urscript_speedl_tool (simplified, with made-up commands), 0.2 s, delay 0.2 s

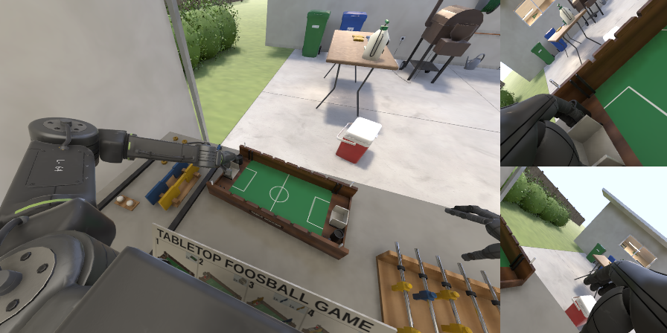R 478 386 139, 1 91 41, 3 -41 91, 81, tips 13 -10 103, 18 89 104, 3 89 105, -11 90 102, -24 88 86. L -79 535 463, 3 100 8, -47 9 -88, 53, tips 12 -7 104, 20 -72 106, 5 -72 105, -9 -35 47, -18 -35 43. Base. Camera 583, 0 75 66, 100 0 0

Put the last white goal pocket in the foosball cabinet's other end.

right: speedl(in_tool([0.000, 0.000, 0.000, 0.00, 0.00, 0.00]), a=5)
right: rq_move(0)
right: set_thumb([0.000, 0.000, 0.000])
right: set_index([0.000, 0.000, 0.000])
right: set_middle([0.000, 0.000, 0.000])
right: set_ring([0.000, 0.000, 0.000])
right: set_little([0.000, 0.000, 0.000])
left: speedl(in_tool([-0.001, -0.001, 0.002, -0.02, 0.00, 0.00]), a=5)
left: rq_move(133)
left: set_thumb([0.000, 0.000, 0.000])
left: set_index([0.000, 0.000, 0.000])
left: set_middle([0.000, 0.000, 0.000])
left: set_ring([0.000, 0.000, 0.000])
left: set_little([0.000, 0.000, 0.000])
set_base([0.000, 0.000, 0.00])
